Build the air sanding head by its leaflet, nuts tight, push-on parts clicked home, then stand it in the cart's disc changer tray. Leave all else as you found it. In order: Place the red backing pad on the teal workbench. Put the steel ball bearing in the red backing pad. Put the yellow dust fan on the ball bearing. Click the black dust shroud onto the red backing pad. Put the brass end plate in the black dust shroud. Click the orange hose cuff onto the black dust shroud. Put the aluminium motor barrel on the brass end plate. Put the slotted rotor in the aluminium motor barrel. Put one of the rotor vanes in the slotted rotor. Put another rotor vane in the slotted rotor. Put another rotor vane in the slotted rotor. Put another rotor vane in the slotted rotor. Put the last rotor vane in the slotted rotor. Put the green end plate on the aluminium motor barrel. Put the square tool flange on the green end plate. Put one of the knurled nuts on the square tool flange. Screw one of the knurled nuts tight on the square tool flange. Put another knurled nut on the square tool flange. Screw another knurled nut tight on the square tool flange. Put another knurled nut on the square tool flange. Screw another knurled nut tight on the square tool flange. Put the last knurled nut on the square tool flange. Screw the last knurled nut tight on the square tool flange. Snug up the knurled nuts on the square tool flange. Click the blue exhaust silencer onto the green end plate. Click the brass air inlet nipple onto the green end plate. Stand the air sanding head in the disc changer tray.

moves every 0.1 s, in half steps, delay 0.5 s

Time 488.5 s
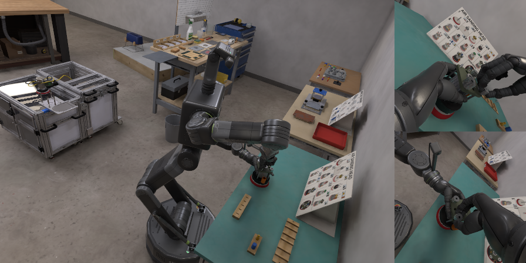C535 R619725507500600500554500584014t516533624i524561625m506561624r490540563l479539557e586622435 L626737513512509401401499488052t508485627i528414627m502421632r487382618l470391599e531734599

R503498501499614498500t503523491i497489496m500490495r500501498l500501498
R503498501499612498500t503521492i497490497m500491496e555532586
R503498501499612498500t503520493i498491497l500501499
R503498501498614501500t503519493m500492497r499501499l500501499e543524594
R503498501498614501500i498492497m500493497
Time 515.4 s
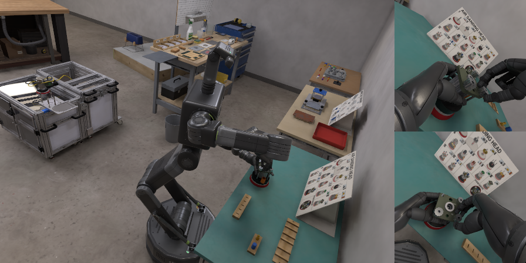C535 R618725507500600500594500466019t513528626i525562626m506562627r490540566l478539559e597641443 L626737513512509401401499488058t504490626i528414628m502421633r487382618l470391599e531733599

R500498500500538500500t510520495i498490497m499489496r500500497
R499498498t512518495i498492497m499490496r500500497l501501498
Rt512517496l501501498
Rt512515497i498494498m499491497r500500497l501501498
Rt511514497m499492497r500500497l501501498
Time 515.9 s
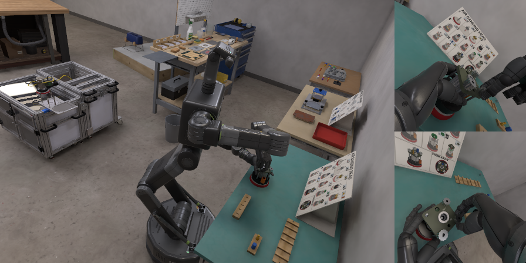C535 R619725507500600500529500404015t505531624i524559626m507561626r490540564l478540557e602648459 L626737513512509401401499488058t504490626i528414628m502421633r487382618l470391599e531733599

R500498500500510500500t511513498i498494498
R502498499500546500500r500501498l500501498e503504515
R502498499500584500500t511512498
R502500499500602500500i499495498m500493497
R503500501502596499500t513510499r499502499l501499499e501516502
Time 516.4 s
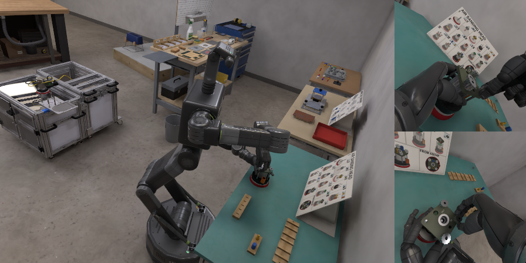C535 R619725507500600500520500402015t504531624i525559626m506561626r490540560l477541554e603647462 L626737513512509401401499488058t504490626i528414628m502421633r487382618l470391599e531733599

R503498501502558499500t514508499i499496499m500494498r499502500l502499500
Rt515507500r499501501l502499501
Ri498497499
R504498499500502500500t514506500l501499501
Rt514505500m500495498r500500501l501499501
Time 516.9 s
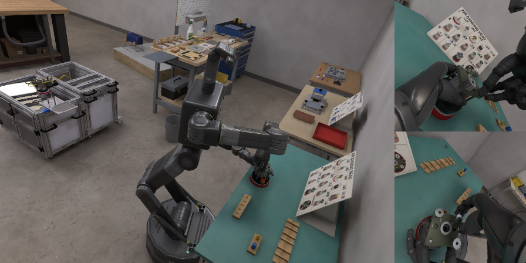C535 R619725506500600499462499408012t501533623i525558625m506561626r491541557l477542552e603650464 L626737513512509401401499488058t504490626i528414628m502421633r487382618l470391599e531733599

Rr500500502l501499501
Ri499495499l501499501
Rt512501501i499499500m499499499r500500503l501499502
Rt512496501i499504499m499504499r500500505l502499504
Rt511492501i499507499m500507499r499499506l501500504
